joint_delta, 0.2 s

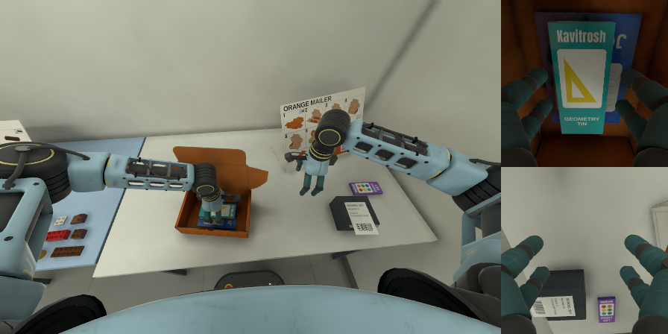R joints 65 59 -72 119 77 -92 64, 410 -213 174, 0 1 -100, 99 -11 0, 79, tips 19 -48 131, 19 47 131, -19 47 131, -19 -47 131. L joints 84 33 -117 110 73 -63 75, 378 101 46, 0 0 -100, -99 13 0, 70, tips 19 43 131, 19 -44 131, -19 -43 131, -19 43 131. Torso joints 762. Base. Head -4 54. Camera 127 -6 653, 59 -4 -81, -7 -100 0

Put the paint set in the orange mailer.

R533556510431535499374501t500500500i500501500m500501500r500499500 L511505507511511489499499t500500500i500500500m500500500r500501500 B500500500
